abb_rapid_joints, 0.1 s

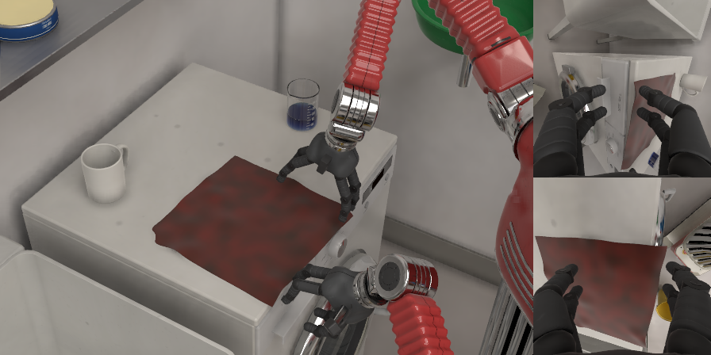R joints -20 124 8 141 -101 59 114, 362 -365 906, 18 -19 -96, -68 68 -26, 126, tips 18 -71 147, 18 71 147, -18 71 147, -18 -71 147. L joints 61 16 -78 119 -152 76 49, 455 -123 875, 50 -50 -71, 50 -50 71, 46, tips 18 31 147, 18 -31 147, -18 -31 147, -18 31 147. Torso joints 386. Camera 745 720 1973, -19 -72 -67, -97 24 1
T_ROB_R: MoveAbsJ [-19.7,124.1,8.3,141.0,-101.4,59.1,113.6], vmax, fine, tool0;
T_ROB_R: g_MoveTo 126.1;
T_ROB_R: Set_thumb [18.4,-71.1,146.6];
T_ROB_R: Set_index [18.4,71.0,146.8];
T_ROB_R: Set_middle [-18.4,71.4,146.8];
T_ROB_R: Set_ring [-18.4,-71.3,146.9];
T_ROB_L: MoveAbsJ [61.2,16.2,-77.6,118.9,-152.2,76.5,48.9], vmax, fine, tool0;
T_ROB_L: g_MoveTo 46.2;
T_ROB_L: Set_thumb [18.4,31.1,146.8];
T_ROB_L: Set_index [18.4,-31.1,146.9];
T_ROB_L: Set_middle [-18.4,-30.9,146.5];
T_ROB_L: Set_ring [-18.4,31.3,146.7];
Set_torso [386.0];

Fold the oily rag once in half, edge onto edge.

T_ROB_R: MoveAbsJ [-20.7,123.9,8.0,141.4,-103.3,59.1,114.9], vmax, fine, tool0;
T_ROB_R: g_MoveTo 126.0;
T_ROB_R: Set_index [18.4,71.0,146.9];
T_ROB_R: Set_middle [-18.4,71.4,146.9];
T_ROB_R: Set_ring [-18.4,-71.3,147.0];
T_ROB_L: MoveAbsJ [61.4,15.3,-77.5,117.5,-152.1,76.2,48.7], vmax, fine, tool0;
T_ROB_L: g_MoveTo 46.3;
T_ROB_L: Set_thumb [18.4,30.7,146.8];
T_ROB_L: Set_index [18.4,-30.6,146.9];
T_ROB_L: Set_middle [-18.4,-30.6,146.5];
T_ROB_L: Set_ring [-18.4,30.6,146.7];
